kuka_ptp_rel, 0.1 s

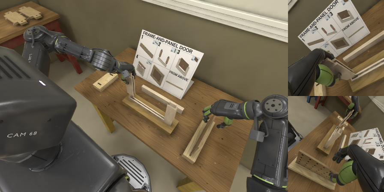R joints 56 50 -29 90 100 -102 -55, 456 -275 1007, 0 0 -100, 1 100 0, 36, tips 15 22 124, 24 72 125, 6 72 125, -10 40 66, -21 39 60. L joints 105 52 -100 132 60 -79 84, 428 159 998, 1 -1 -100, -100 0 -1, 15, tips 16 -34 124, 23 -64 126, 6 -64 125, -10 -43 56, -22 -42 51. Torso joints 406. Base. Camera 91 -211 1535, 46 37 -81, 61 -79 -2

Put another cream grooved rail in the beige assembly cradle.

R: GRIP(35.6)
L: PTP_REL {A1 -0.27, A2 0.59, A3 0.05, A4 0.44, A5 -0.15, A6 0.69, A7 -0.25}
L: GRIP(0.8)
